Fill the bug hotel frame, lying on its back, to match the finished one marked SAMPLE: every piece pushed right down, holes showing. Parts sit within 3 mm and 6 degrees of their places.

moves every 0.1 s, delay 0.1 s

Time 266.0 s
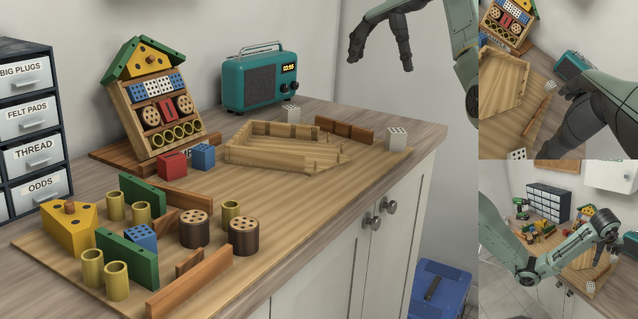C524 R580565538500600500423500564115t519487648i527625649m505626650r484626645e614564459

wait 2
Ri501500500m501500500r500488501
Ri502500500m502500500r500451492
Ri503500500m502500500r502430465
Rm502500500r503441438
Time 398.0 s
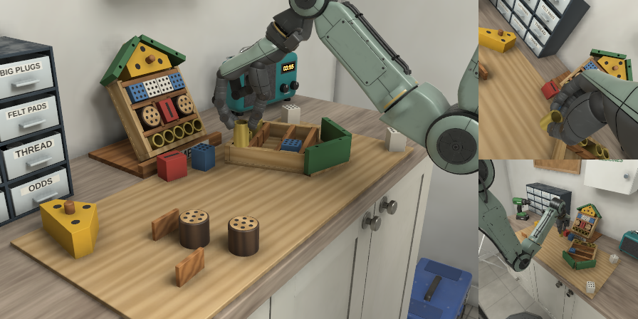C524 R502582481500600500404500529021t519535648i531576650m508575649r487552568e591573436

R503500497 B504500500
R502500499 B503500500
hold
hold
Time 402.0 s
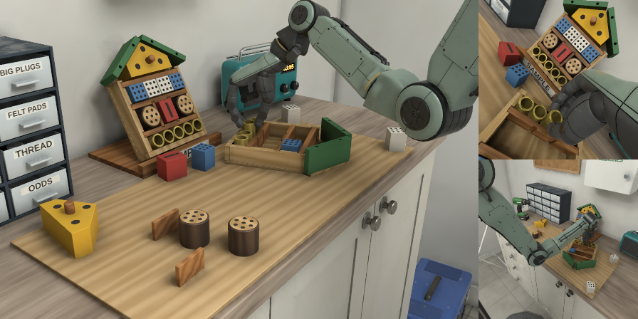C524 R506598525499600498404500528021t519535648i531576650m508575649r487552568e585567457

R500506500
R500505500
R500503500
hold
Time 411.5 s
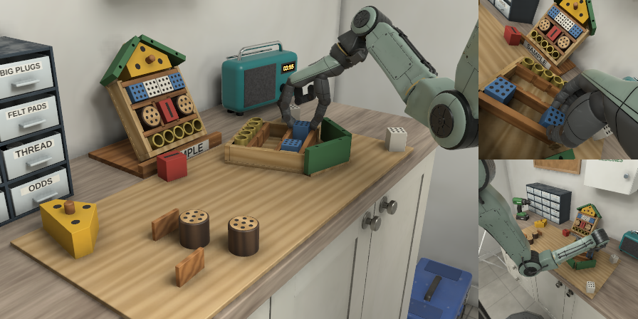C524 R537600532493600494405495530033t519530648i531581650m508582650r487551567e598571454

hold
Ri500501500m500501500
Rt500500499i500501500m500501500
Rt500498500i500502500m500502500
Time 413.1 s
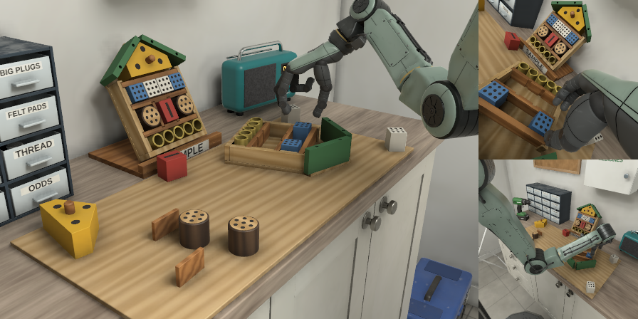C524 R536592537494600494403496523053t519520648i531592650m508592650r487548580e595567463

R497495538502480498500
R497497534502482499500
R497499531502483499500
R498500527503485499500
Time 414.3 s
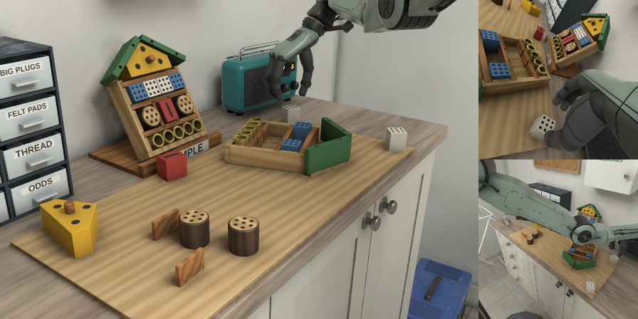C524 R532594573500600499408500461053t519520648i531592650m508592650r487548580e583527508

R500509503
hold
hold
R501506496
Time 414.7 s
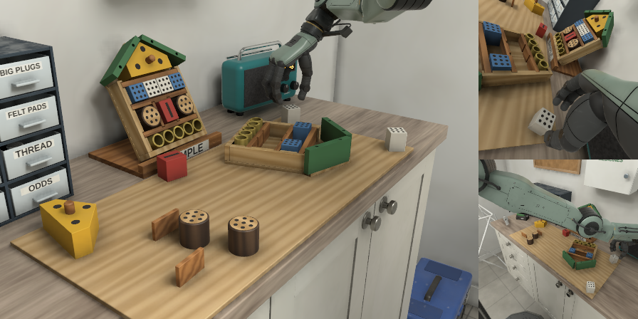C524 R532597575500600500409500460053t519520648i531592650m508592650r487548580e582521512

R502513493
R502515494
R501511497
R501506498
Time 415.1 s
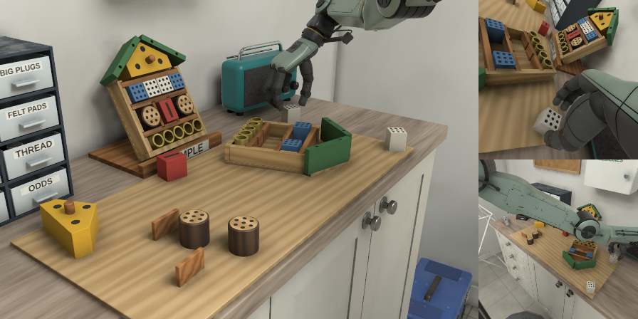C524 R533601573500600500408500460053t519520648i531592650m508592650r487548580e582525510

hold
R500500500
hold
Rt500502500i500497500m500498500
Rt500506501i500494500m500495500
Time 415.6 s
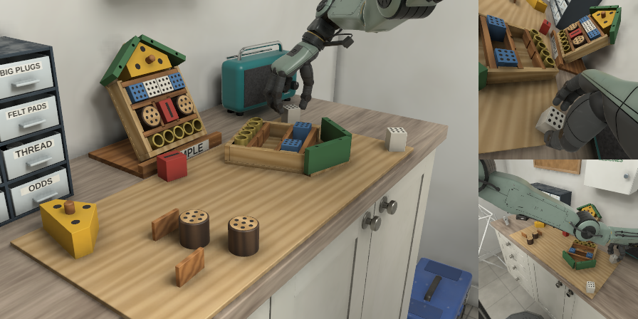C524 R533603573500600500408500460053t519520648i531592650m508592650r487548580e582525510

Rm500495500
Rt500505500i500494500m500495500
Rt500505500i500494500m500495500
Rt500505500i500494500m500495500
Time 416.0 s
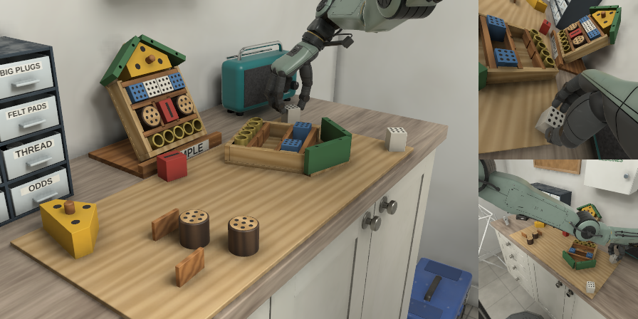C524 R533603573500600500408500460040t519526649i531584650m508586650r487548580e582525510

Rt500505500i500494500m500495500
Rt500500499i500499500m500498500
Rt501510498i499495499m500497499r500500499
Rt502519495i499491497m500493497r500500496
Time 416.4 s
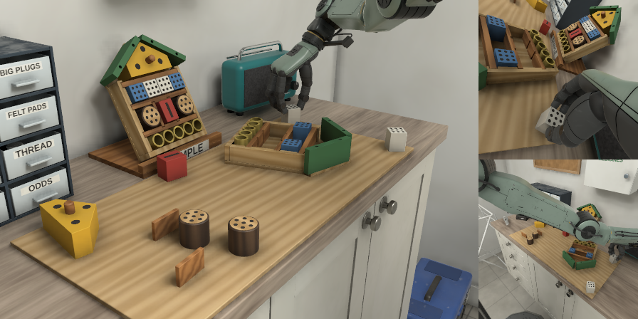C524 R533603573500600500408500460035t519528649i531581651m508582650r487548580e582525510

Rt503526493i498487496m500490496
Rr500500496
Rt502524494r500500497
Rr500500497
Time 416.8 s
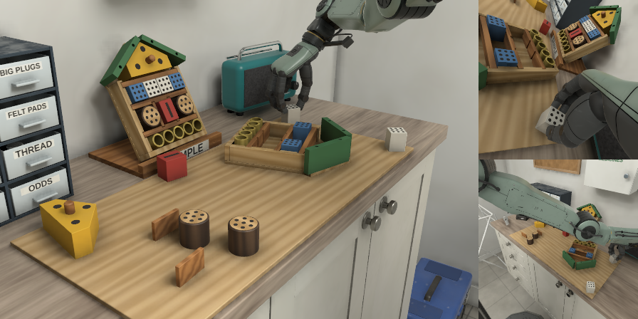C524 R533603573500600500408500460032t519530648i531581650m508581650r487548575e582525510

Rr500500497
Rr500501497
R500498500
R500491500r500501497
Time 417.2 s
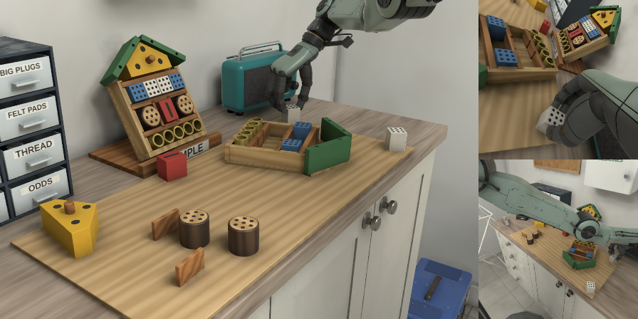C524 R533603573500600500408500460032t519530649i531581650m508582650r487549571e582525510

R500483499
R500478495500501500500
R500475492500502500500r500502499
R500475489500503500500
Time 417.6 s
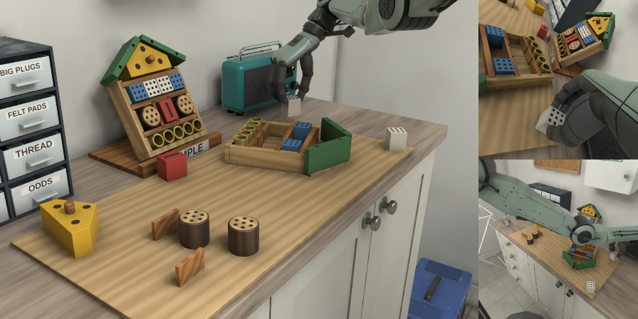C524 R533593571500600501408500461032t519530649i531581650m508582650r487550569e584532505

R499479485500504500500
R499485481499506500500
R499487479499508500500
R500488478499509500500
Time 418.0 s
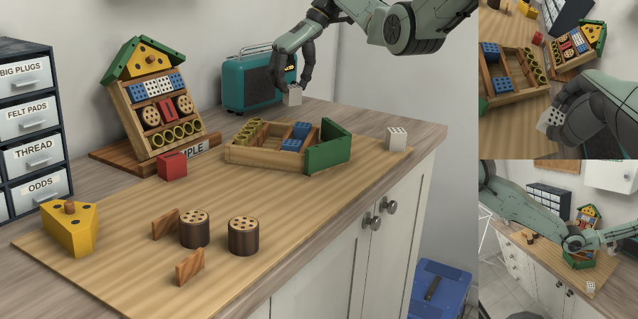C524 R533585563500600501405500470032t519530649i531581650m508582650r487551568e586543496

R500491474499511500500
R499494470499512500500
R499496467499514500500
R499498464499516500500
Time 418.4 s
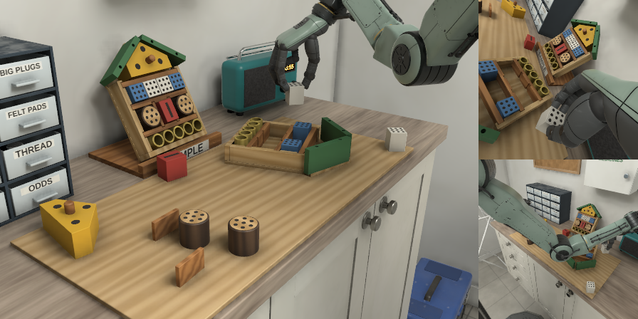C524 R533582551500600501401500488032t519530649i531581650m508582650r487551568e588555483

R499500461499518500500
R499501458500519500500
R498502456500518500500
R499505461499515500500
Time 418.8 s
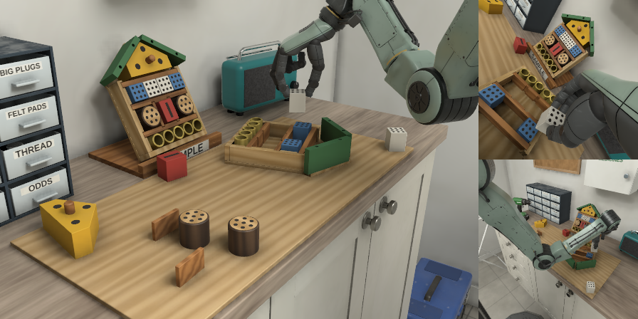C524 R534582532500600501401500517032t519530649i530581650m508582650r487551568e592567462

R499508468499511500500
R499511479499507500500
R500512489499503500500
R500508496
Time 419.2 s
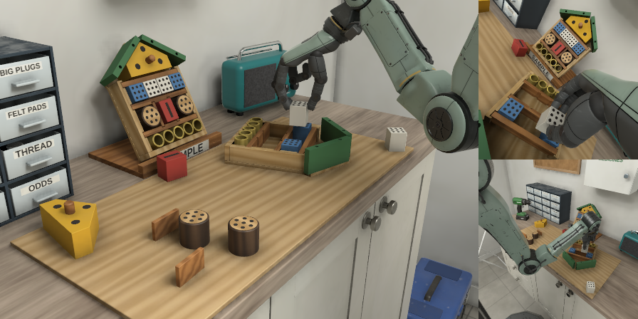C524 R534586522500600500404500529032t519530649i531581650m508582650r487551568e595571452

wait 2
R500500500
hold
R500501500500501500500
R501503500500502501500
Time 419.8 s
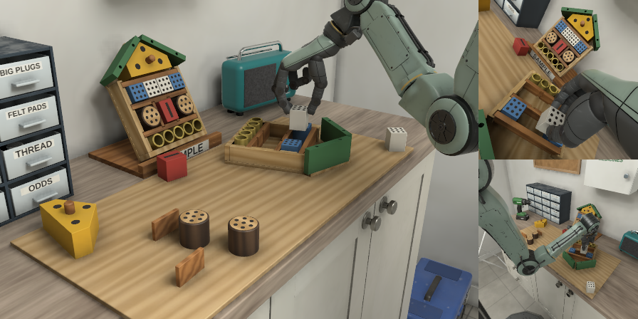C524 R534587522500600500404500529032t519530649i531581650m508582650r487551568e596571450

R501504500
R500505500
R500505500
R500506500
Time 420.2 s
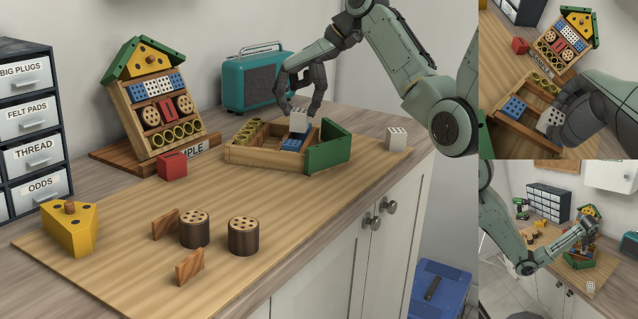C524 R534589522499600500405499530032t519530649i531581650m508582650r487551568e597572449

R500506500
R500505500
R500505500
R500505500t503523494m499489496r499500499
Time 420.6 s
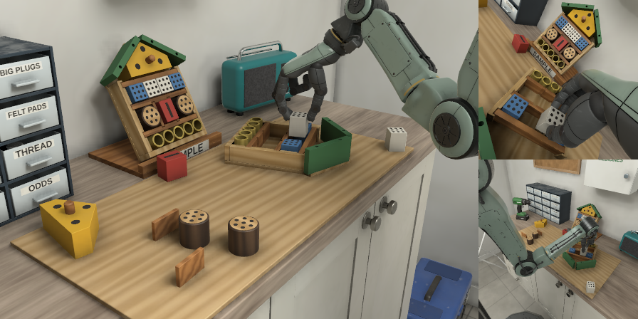C524 R534591522499600500405499530032t519530649i530581650m508582650r487551568e597572448

R500505500
R500505500
R500506501
R501506501
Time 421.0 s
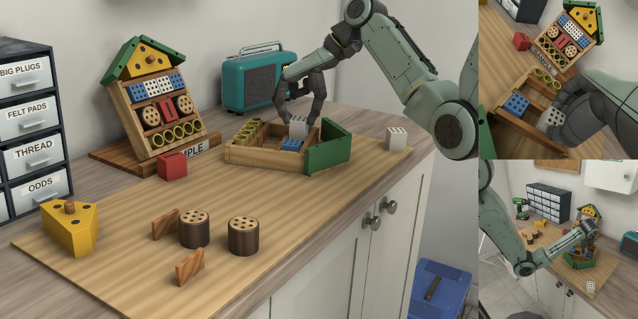C524 R534594522499600500405499530032t519530649i530581650m508581650r486551567e598572447

R501505501
R500505500
R500505500
R500505500500501500500
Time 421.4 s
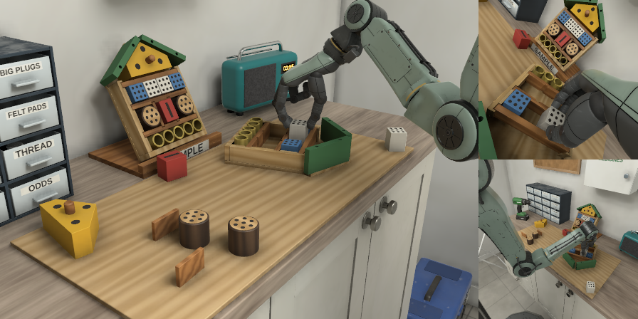C524 R534597522499600500405499530032t519530649i530581650m508581650r486551567e598573446

R500505500
R500506499
R500506499
R500504500
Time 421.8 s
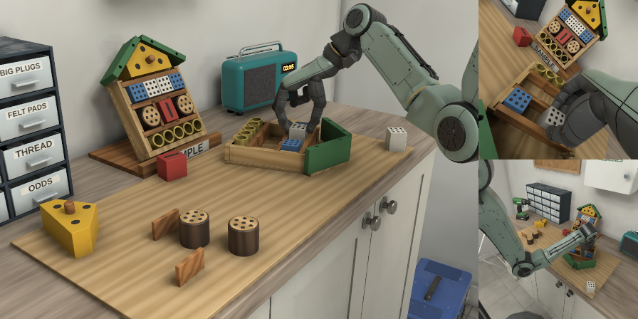C524 R534599522499600500405499531032t519530649i530581650m508581650r486551567e598573445

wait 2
R500500500
hold
Rt501512497i500493498m500495498
Rt501500500i500499500m500499500
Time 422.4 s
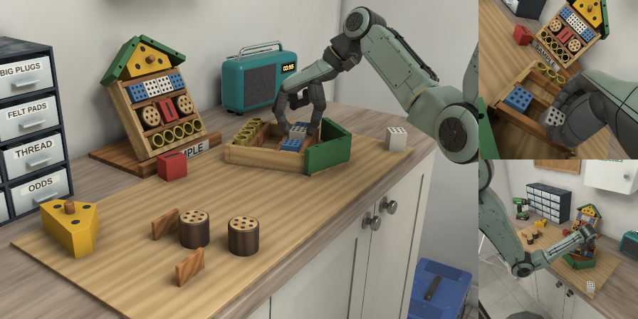C524 R534600522499600500405499531032t519530649i530581650m508581650r486551567e598573445

Rt500499500i500501500m500501500
hold
Rt500501500i500501500m500501500
Rt500499500i500501500m500501500
Rt500496500i500505500m500505500r500500501
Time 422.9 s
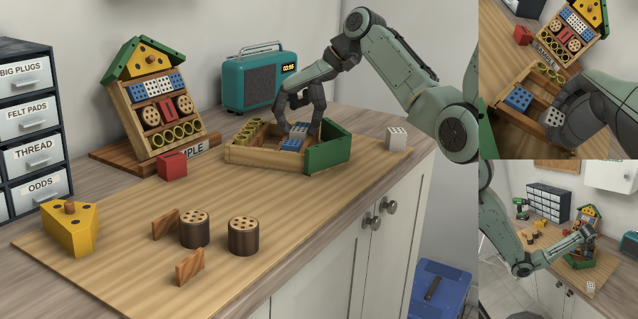C524 R534600522499600500405499531037t519527649i531582650m508583650r486551567e598573445

Rt500495500i500507500m500506500r500498506
Rt500497500i500505500m500504500r501497508
Rr501497508
Rr500499506
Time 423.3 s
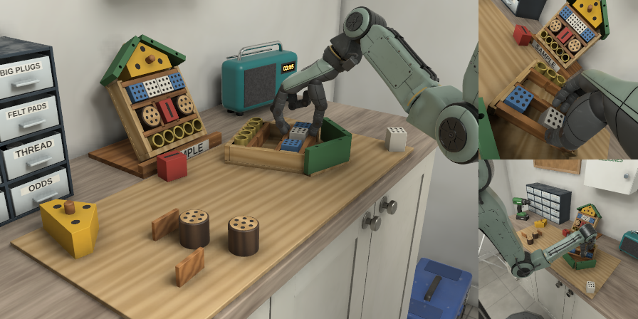C524 R534600522499600500405499531047t519523649i531589650m508589650r486549573e598573445

Rt500501500r500500504
hold
hold
R500495500t500497500i500503500m500503500r500500501
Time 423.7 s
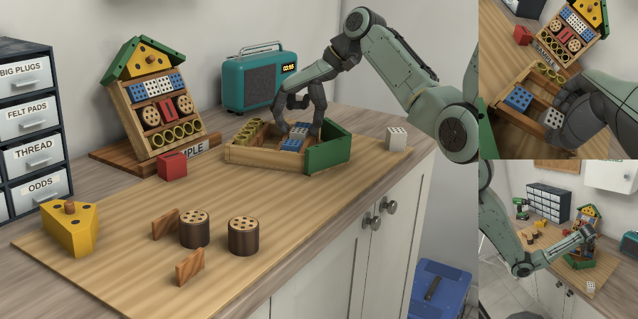C524 R534600522499600500405499531046t519524649i531589650m508589650r487548579e598573445

R501486500t500496500m500504500
R510480501500504500500
R525478502499511500500
R536482503499518500500
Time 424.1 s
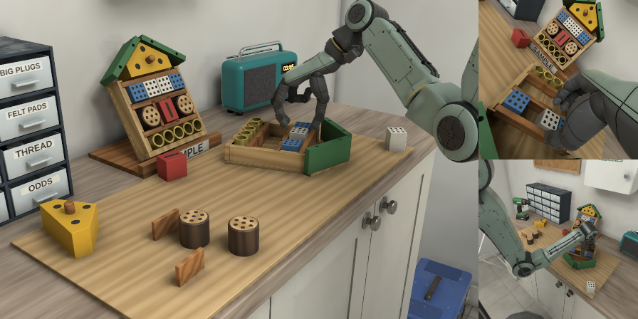C524 R537594523499600500407499536053t519520649i531592650m508592650r487548580e599573445

R542490504500523499500
R543496503500525499500
R540499503500526499500
R539500504500526499500
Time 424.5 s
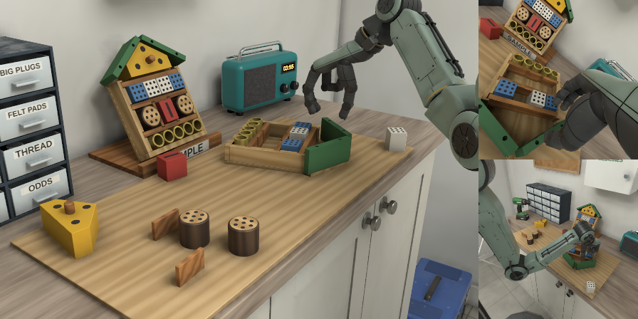C524 R553589525499600500421499562053t519520649i531592650m508592650r487548580e603574438

R539501504500526499500
R539501503500526499500
R539500503500526499500
R540501504500526499500
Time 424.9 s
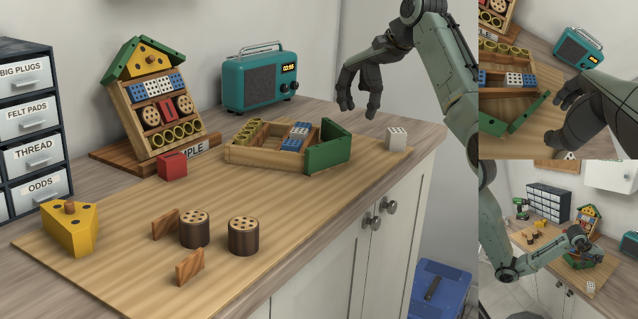C524 R572589527498600500456500590053t519520649i531592650m508592650r487548580e607575428

R542503504500526498500
R540507504500523498500
R534512503500517499500
R524515502500511499500
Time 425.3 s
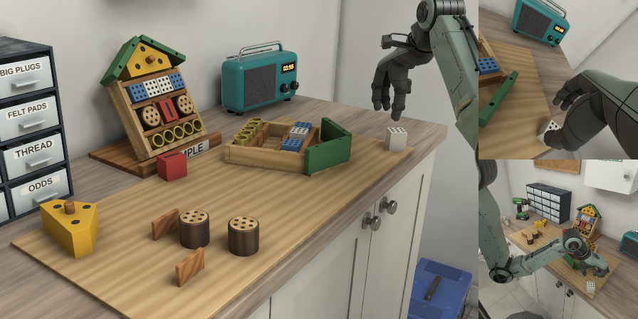C524 R590591529499600500490500600053t519520649i531592650m508592650r487548580e607575424

R513516501500506498500
R506512501
R501506500500501499500
hold
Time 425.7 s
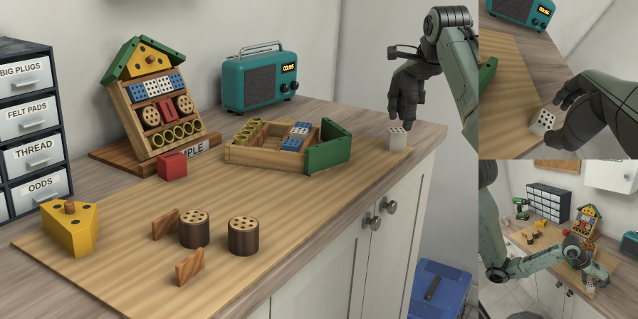C524 R595597530500600500498500600053t519520649i531592650m508592650r487548580e608575422

hold
hold
R497506500
R493512500
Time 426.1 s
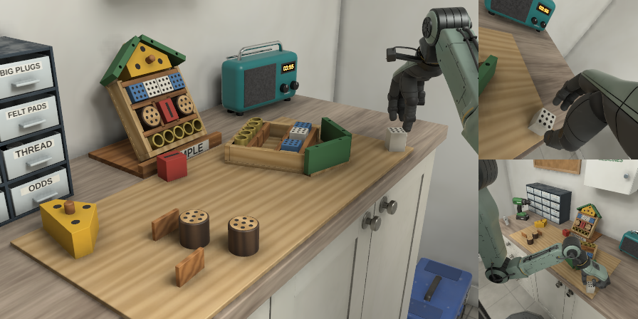C524 R595597530500600500499500600053t519520649i531592650m508592650r487548580e608575422

R494513500
R497511500
R499507500
hold
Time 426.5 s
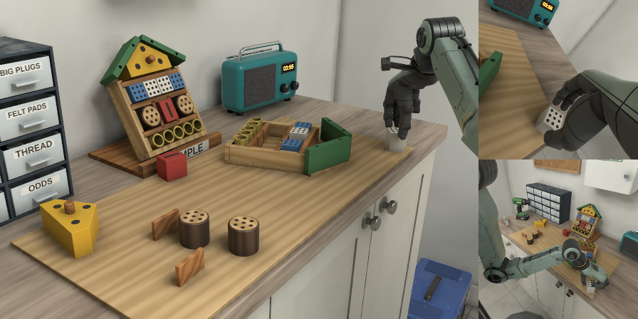C524 R593602530500600500499500600053t519520649i531592650m508592650r487548580e608575420

hold
hold
Rt500505500i500495500m500496500
Rt500507500i500494500m500495500
Ri500494500m500495500
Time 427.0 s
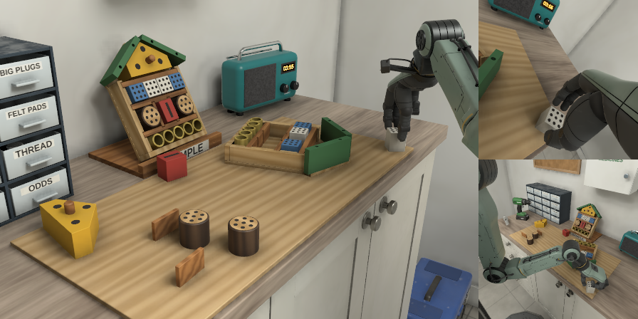C524 R593603530500600500499500600046t519524649i531588650m508589650r487548580e608575420

Rt500505500i500493500m500495500
Rt500504500i500493500m500495500
Rt500504500i500493500m500495500
Rt500499500i500498499m500495500
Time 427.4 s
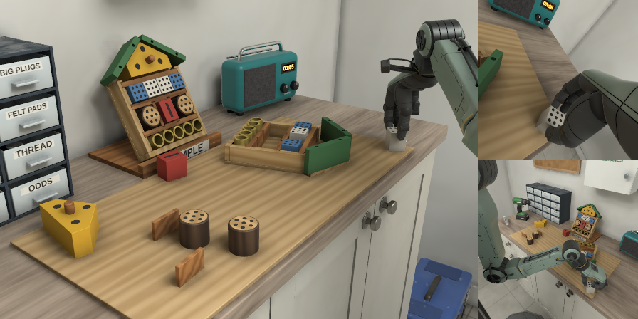C524 R593603530500600500499500600036t519528649i531582651m508584650r487548580e608575420

Rm500495500
Rt501510498i499493498m500497499r500500499
Rt502521495i499490498m500495497r500500497
Rt503527493i498487497m500492496r500500496
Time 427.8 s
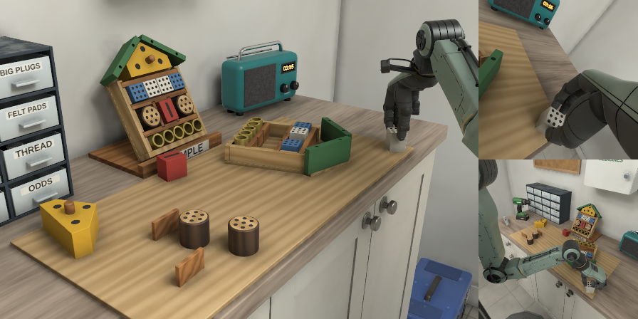C524 R593603530500600500499500600034t519528649i531580650m508581650r487548578e608575420

Rr500500496
Rm499490497r500500497
Rr500500497
R500495500r500501497
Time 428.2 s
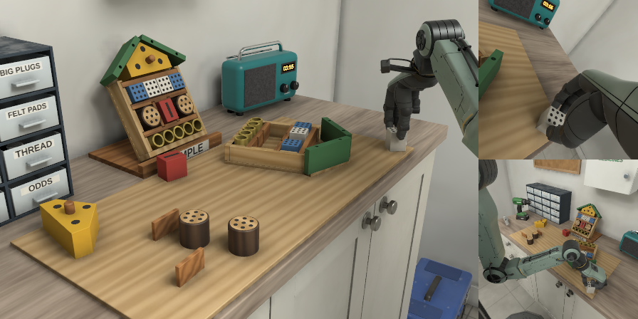C524 R593603530500600500499500600033t519529648i531580650m508581649r487548574e608575420

R499486500
R496476499501498500500r500501497
R491466498501496500500
R481463496500492499500r500501497
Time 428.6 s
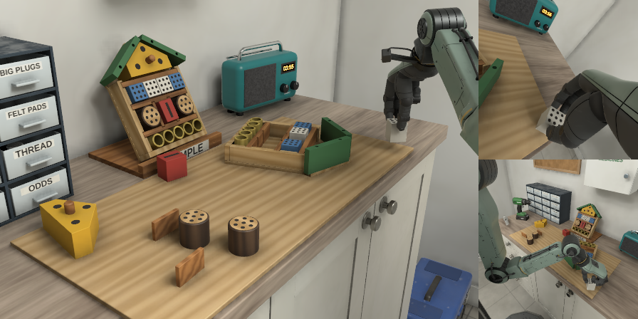C524 R591593529500600501496499600032t519529648i530580650m508581650r487549570e608575423

R470467493499486498500
R463475491499480498500
R459483490500476498500t502524494r500502499
R458489489500475498500
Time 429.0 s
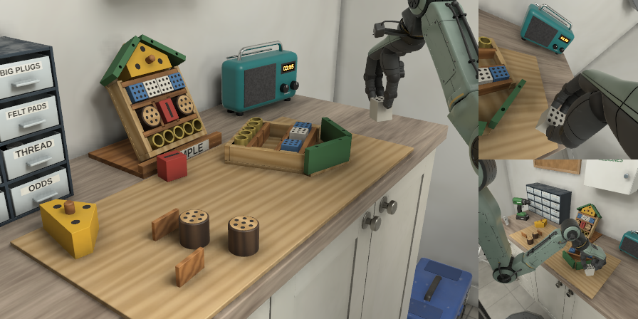C524 R576581525504600502469499595032t519529648i530580650m507581650r486551568e606575430

R460494489500475498500
R462497490501474498500
R462499490501474498500
R461500490501474499500
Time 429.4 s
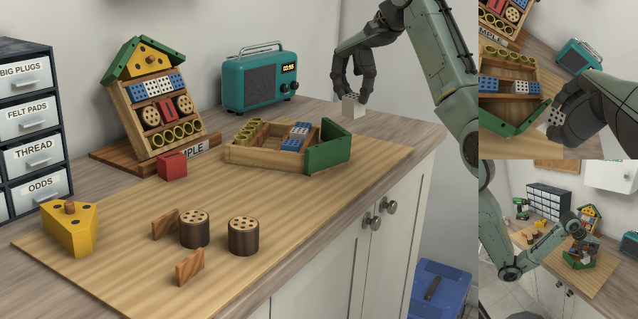C524 R559579520507600506435500576032t519529649i530580650m508581650r486552568e604575434

R460500489502474499500
R460501489502474499500
R458503489502475499500
R461507489501479499500
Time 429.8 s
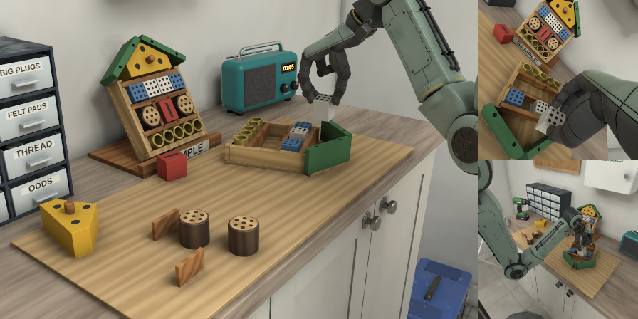C524 R544580515507599511413500550032t518529649i530580650m507581650r486552568e601574437

R467512491501484500500
R477515494501489501500
R488515496500494501500
R495511498
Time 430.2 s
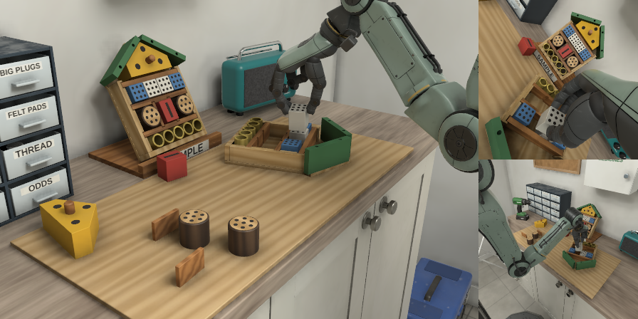C524 R531586512505599514404501529032t518529649i530580650m507581650r486552568e599574439

R499505500500499501500
hold
hold
R500500500
R500500501497501501500
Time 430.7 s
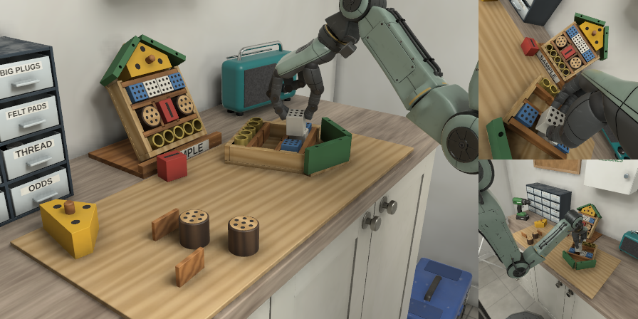C524 R531587512504599514404500528032t518529649i530580650m507581650r486552568e599574438

R501500503492501503500
R502499505488501505500
R502500506486501505500
R502500506486502505500
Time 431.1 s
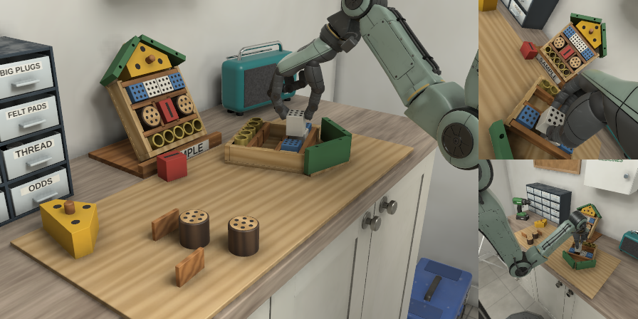C524 R531587512500600501405499530032t518529649i530580650m507581650r486552568e597573444

R502500506487502505500
R501501504490501503500
R500502502
R500503500
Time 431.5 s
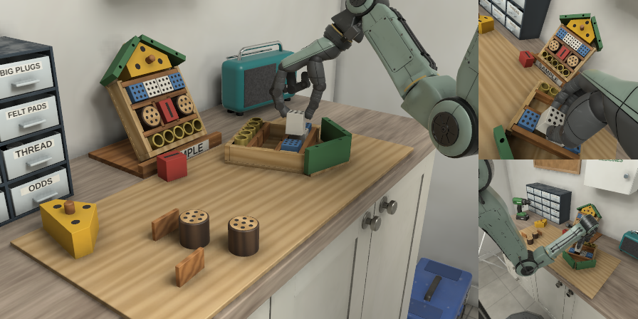C524 R531587514494599484405500532032t518529649i530580650m507581650r486552568e597572449

R500504499
R500505500
R501504502
R502502503501500500500
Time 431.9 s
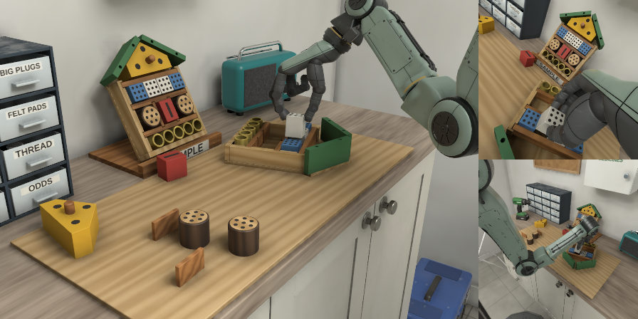C524 R531589514495599484405500532032t518529649i530580650m507581650r486552568e597572449

R500500501504500499500
R499500497507500498500
R498501494509500497500
R498501494509500497500
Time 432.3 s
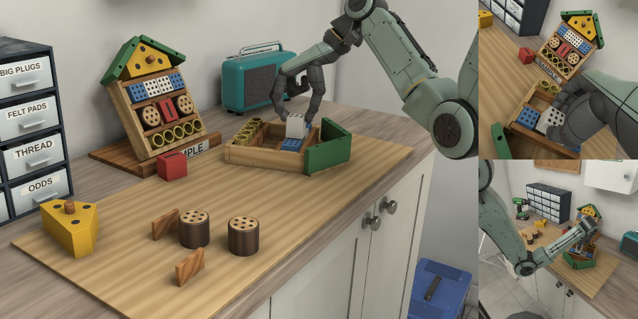C524 R532590514496600491405499532032t518529649i530580650m507581650r486552568e598573445

R499503497
R500505499
R500506500
R500506500
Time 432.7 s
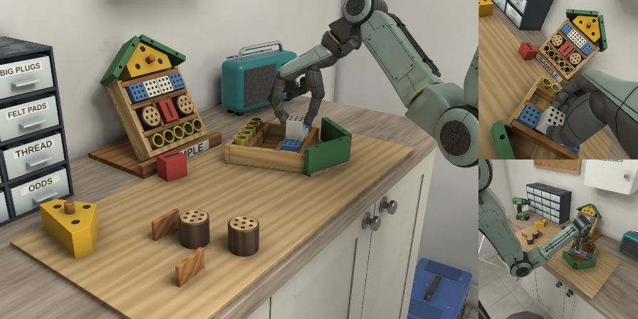C524 R531591513498600497405499532032t518529649i530580650m507581650r486552568e598573442

R500505500
R500505500
R500505500
R500506500
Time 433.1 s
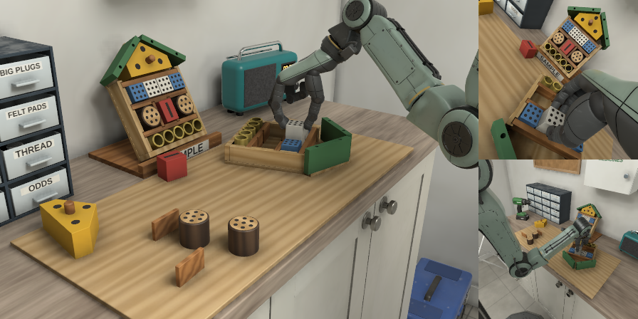C524 R531594513498600497405499532032t518529649i530580650m507581650r486552568e599573442

R500506500
R500505500
R500505500
R500505500
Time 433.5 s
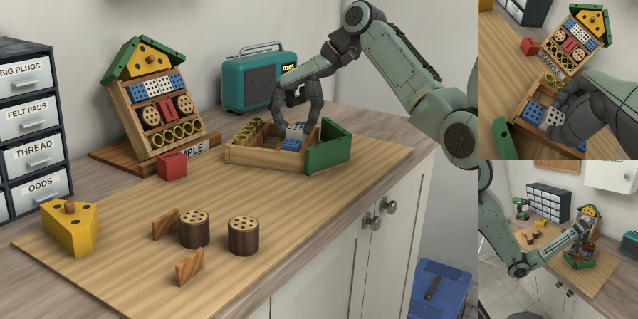C524 R531596513498600497405499532032t518529649i530580650m507581650r486552568e599574440

R500505500
R500505500
R500506500
R500505499
